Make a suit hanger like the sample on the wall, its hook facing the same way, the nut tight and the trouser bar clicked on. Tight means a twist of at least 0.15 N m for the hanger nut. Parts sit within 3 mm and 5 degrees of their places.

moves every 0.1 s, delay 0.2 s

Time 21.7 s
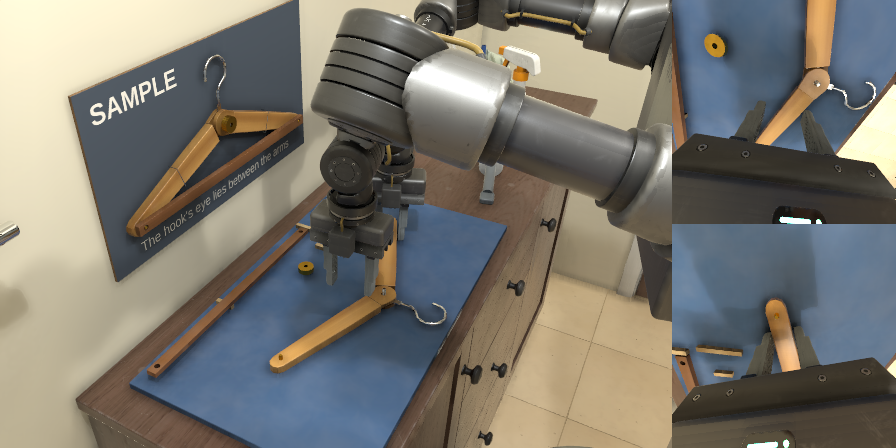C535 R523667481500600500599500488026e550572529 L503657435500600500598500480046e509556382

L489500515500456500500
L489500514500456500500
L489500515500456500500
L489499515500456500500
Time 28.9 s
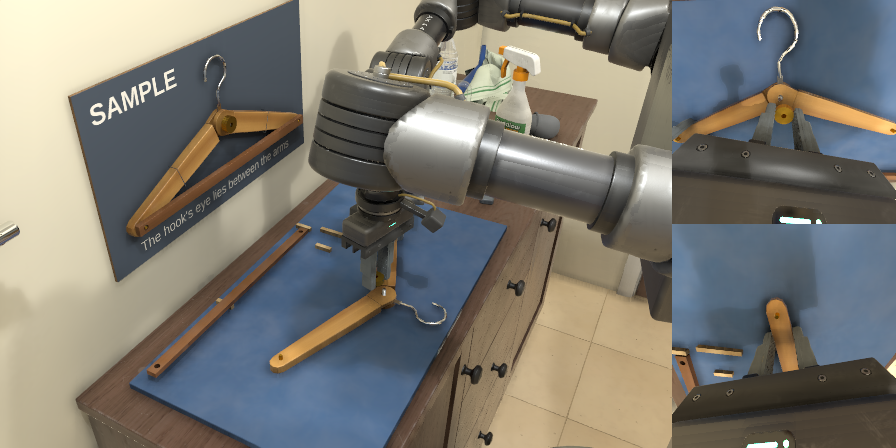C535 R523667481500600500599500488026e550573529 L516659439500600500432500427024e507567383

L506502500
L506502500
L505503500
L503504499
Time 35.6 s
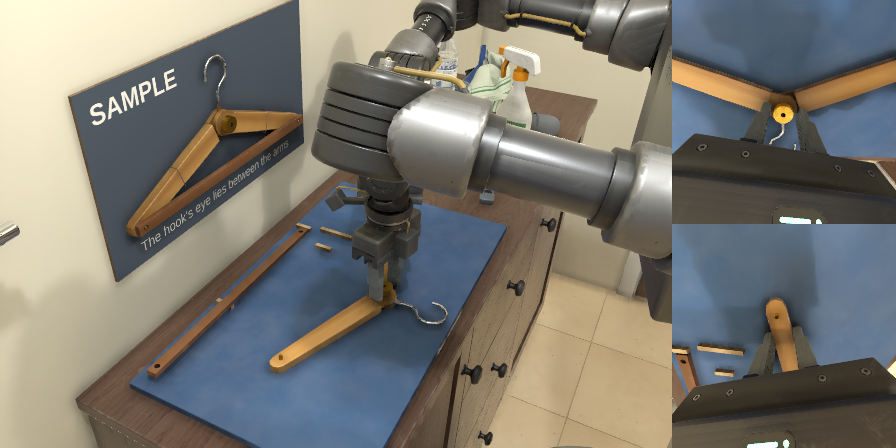C535 R522667481500600500599500490026e550572529 L518663439500600500545500589036e508567385

L500500500500432500500e500501500
L500500499499433500500e500500501
L501499500500433500500e500499501
L500500500500433500500
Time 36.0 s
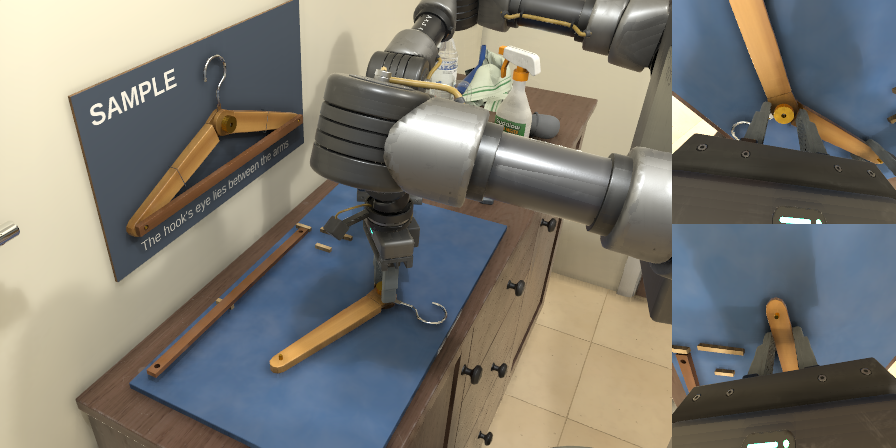C535 R522667481500600500599500490026e550572529 L518663439500600500448500586036e508569385

L500500500500433500500e501498501
L500500500500432500500
L500500500500433500500e501497501
L500500500500433500500e500499500
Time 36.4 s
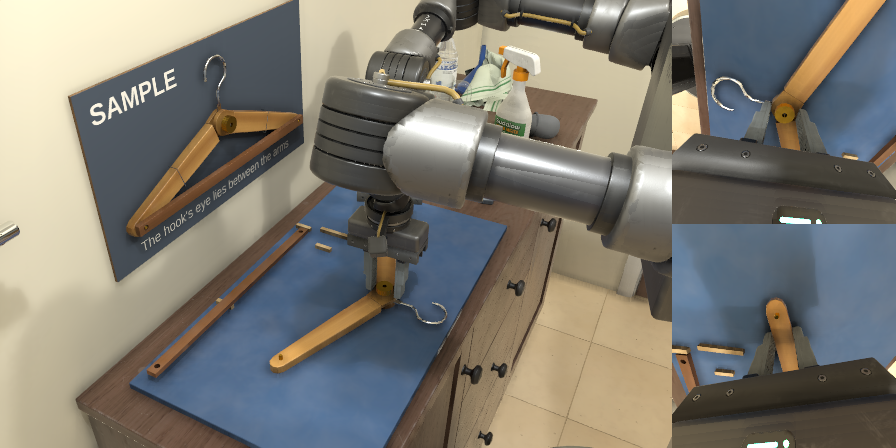C535 R522667481500600500599500490026e550572529 L518663439500600500401500514036e508569385

L500499500500435500500e500501500
L500499500500445500500e499506499
L500500499500459500480
L500500500500476500500
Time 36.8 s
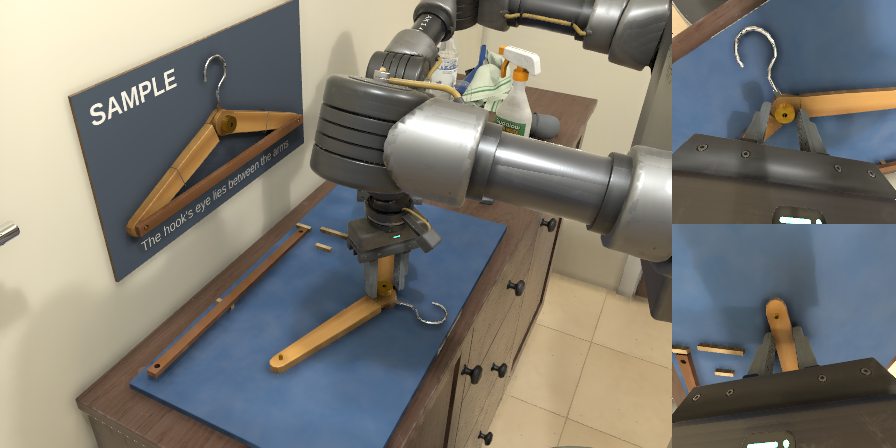C535 R522667481500600500599500490026e550572529 L518663439500600500421500439036e507570384

L501501500500489500500
hold
hold
hold
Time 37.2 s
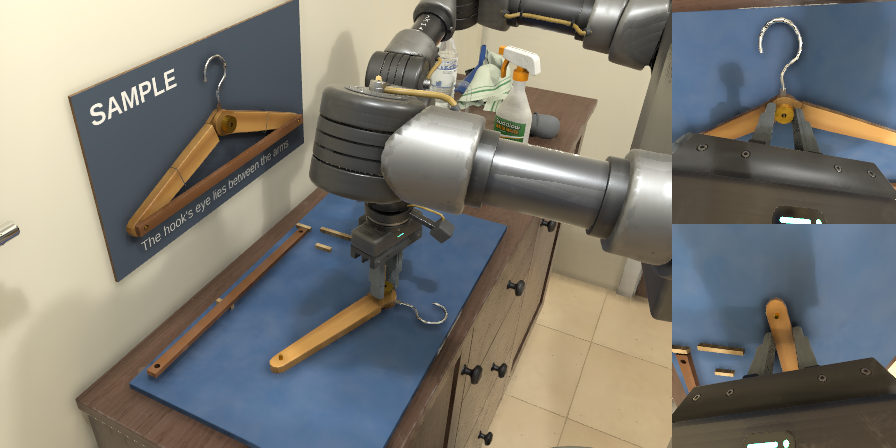C535 R522667481500600500599500490026e550572529 L518663439500600500432500427024e507571384

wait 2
L500500500500525500500
L500500501500550500500
L500500501500565500500e503486504
L500500501500567500500e504484505
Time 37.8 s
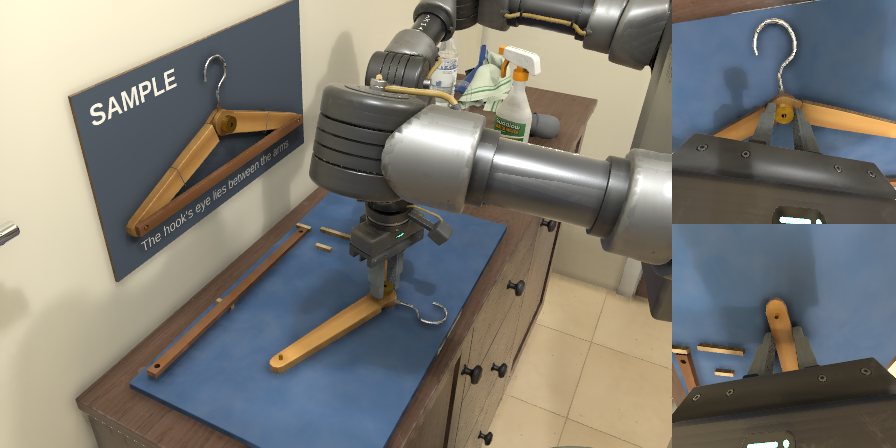C535 R522667481500600500599500490026e550572529 L518663439500600500408500460024e507570384

L500500500500568500500e504484505
L500500500500567500500e504486505
L500500500500567500500e504487505
L501500500500567500500e505487506
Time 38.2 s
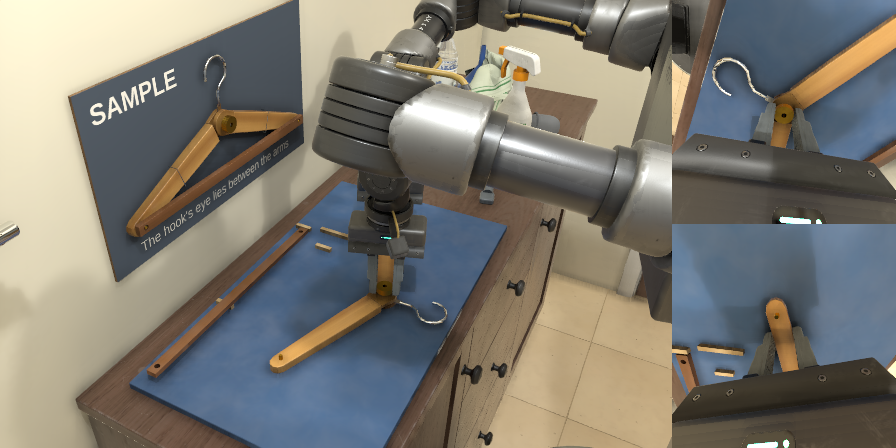C535 R522667481500600500599500490026e550572529 L518663439500600500411500546024e509564386

L501500500500568500500e505486506
L500500500500568500500e505486506
L500500500500568500500e506486506
L500500500500567500500e506486507
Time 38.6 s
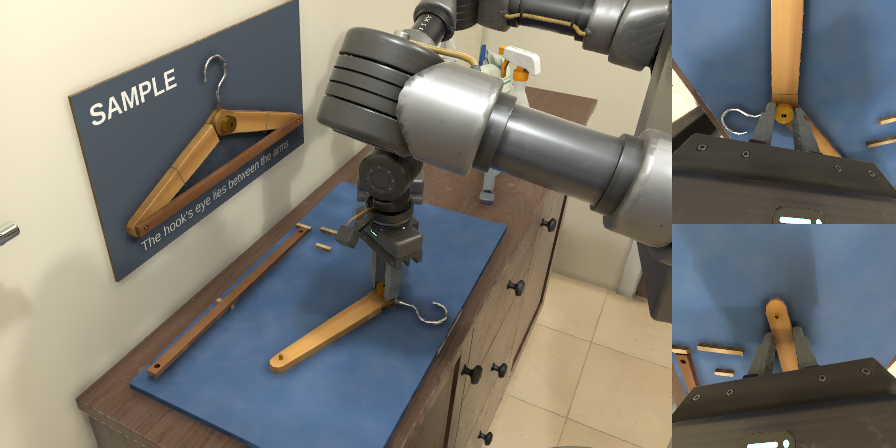C535 R522667481500600500600500490026e550572529 L518663439500600500470500595024e511559389

L500500500500567500500e507487507
L500500500500567500500e507487508
L500500500500568500500e505491505
L500500499500567500500e502496502
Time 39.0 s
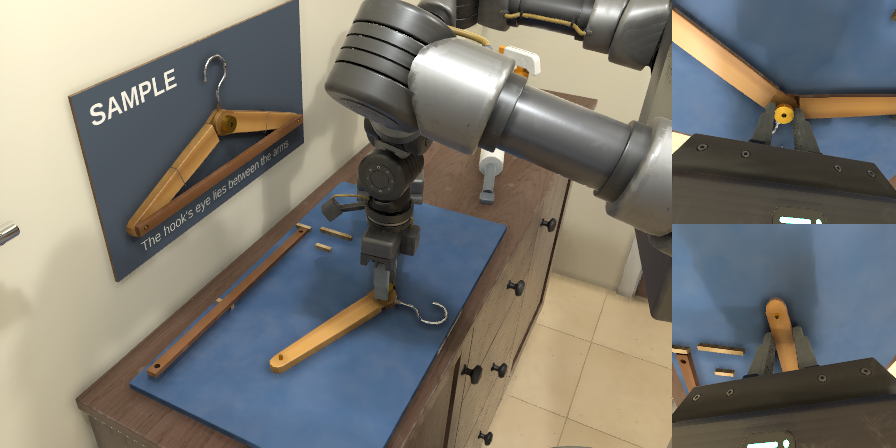C535 R522667481500600500599500490026e550573529 L518663439500600500564500577024e513554391

L500500499500568500490e500500500
L500500499500567500500e500500500
L500500500500567500500e500501500
L500500500500567500500e500501500
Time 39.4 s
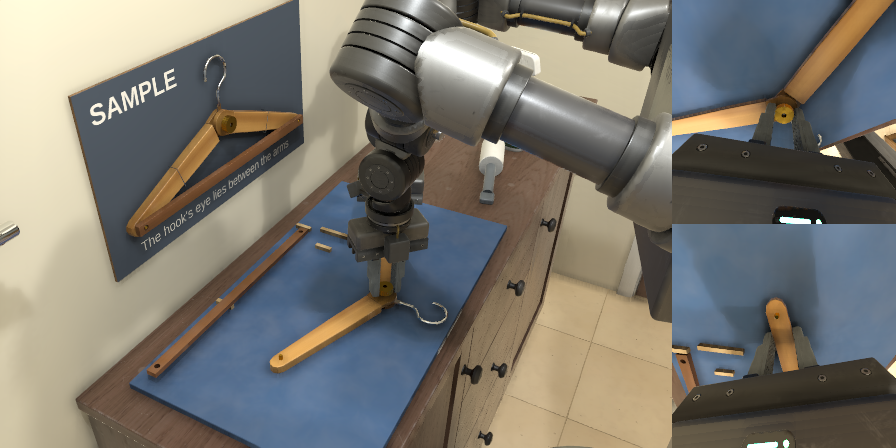C535 R522667481500600500600500490026e550572529 L518663439500600500600500509024e514552392

L500500500499568500500e500501500
L500500500499568500500e500500501
L500500500500567500500e500500501
L500500500500565499500e499500499
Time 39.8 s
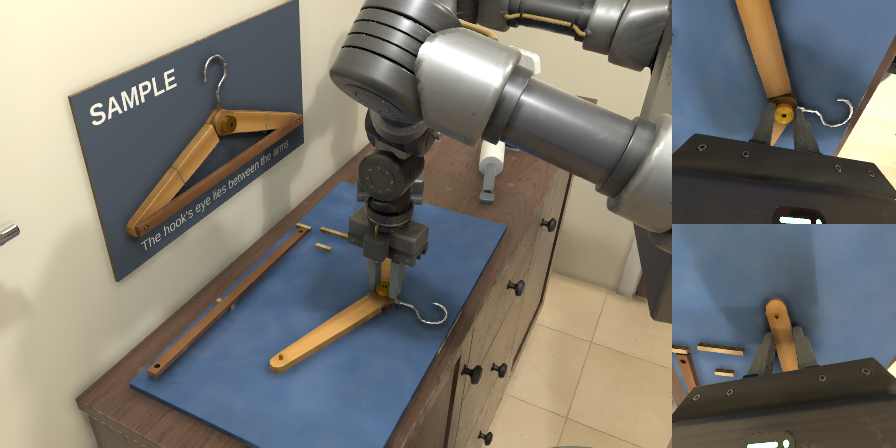C535 R522667481500600500599500490026e550573529 L518663439499600500561500421024e514553392

L500500500500555499500e501499501
L500500500500541500515
L500500500500524500512
L500500500500511500500
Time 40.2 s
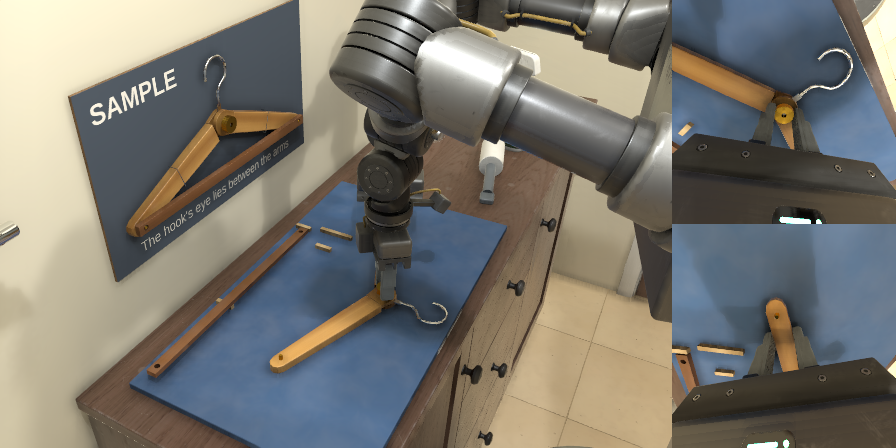C535 R522667481500600500599500490026e550573529 L518663439500600500503500400024e514552392

hold
hold
hold
hold
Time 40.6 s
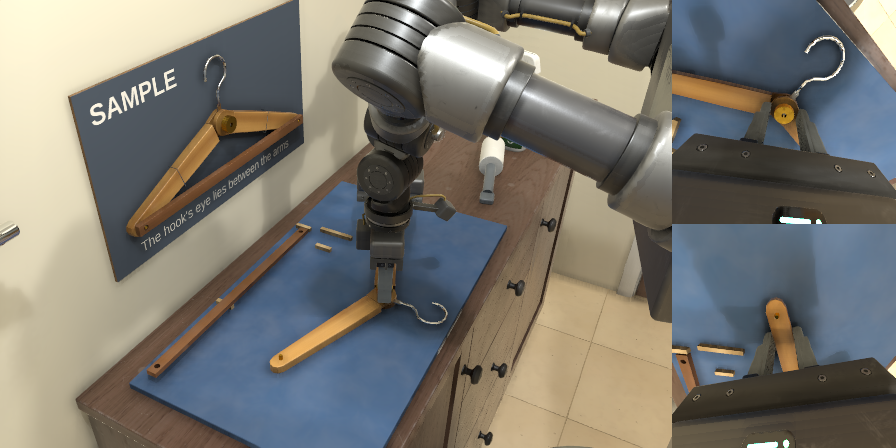C535 R522667481500600500599500490026e550573529 L518663439500600500493500400036e515552392

hold
L500500500500476500500
L500500500499451500500
L500500500500435500500
L500500500500433501500
L500500499500432501500
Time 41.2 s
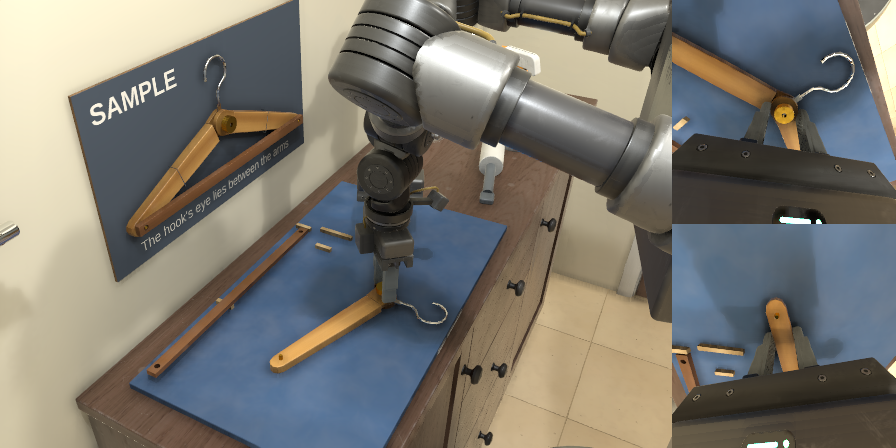C535 R522667481500600500599500490026e550573529 L518663439500600500552500415036e513555391

L500500500500432500500e495512495
L500500500500433500500
L500500500500433500500
L501501500500433500500
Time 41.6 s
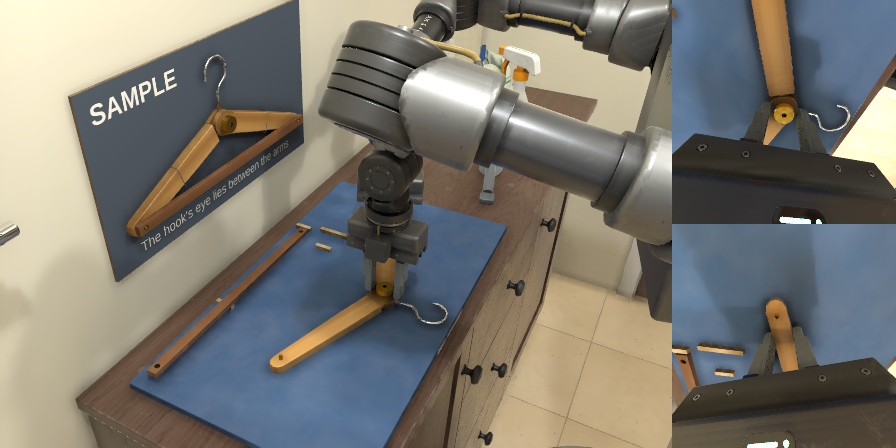C535 R522667481500600500599500490026e550572529 L518663439500600500599500488036e510560388

L500500500500432501500
L500500500500433501500
L501500500500433500500e497511497
L501500499500433500500
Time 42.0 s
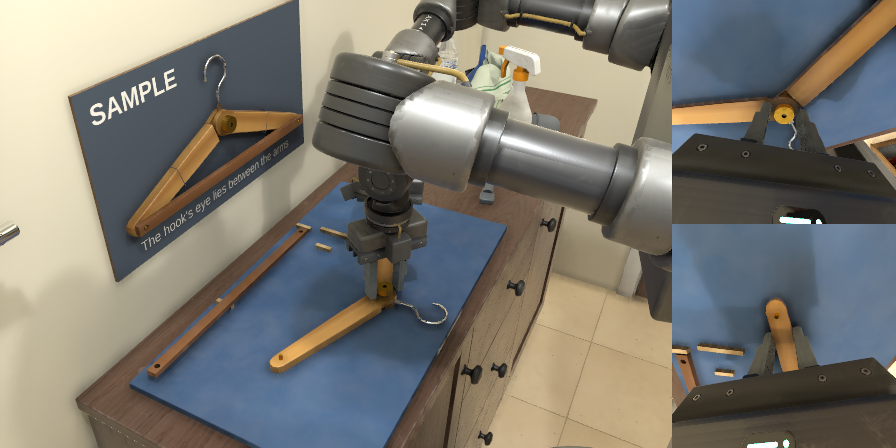C535 R522667481500600500599500490026e550572529 L518663439500600500579500561036e508566386

L500500500500433500500e498508497
L500501499500433500500e500503500
L500500500500432501500e500502500
L500499500500433501500e501498501
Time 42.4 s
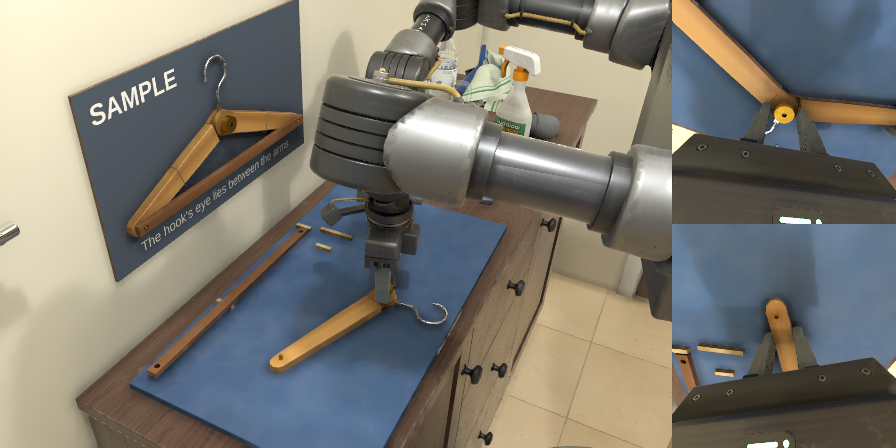C535 R522667481500600500599500490026e550572529 L518664439500600500501500600036e508569385

L500500500500433500500e500500500
L499499500500433500500e500501500
L500500500500433500500e500499501
L501500500500433500500e500502500
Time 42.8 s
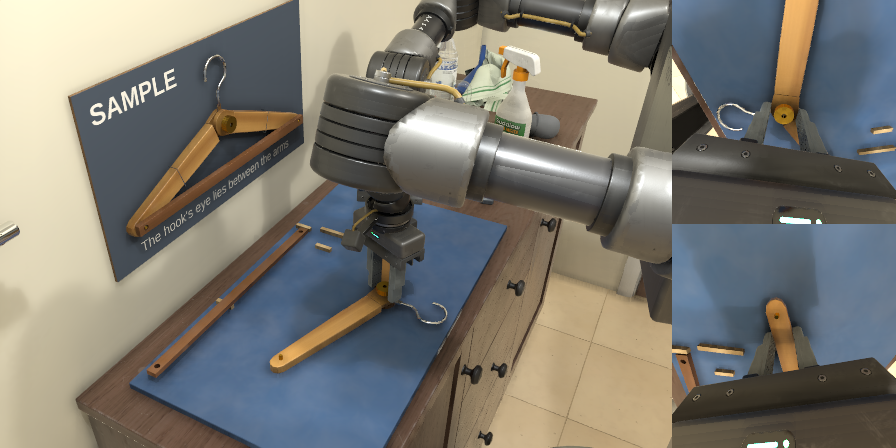C535 R522667481500600500599500490026e550572529 L518663439500600500423500564036e508569385

L500499500500433500500e501496501
L500500500500433500500e500500500
L500499500500435500500e499503499
L501500500500445500500e498509498
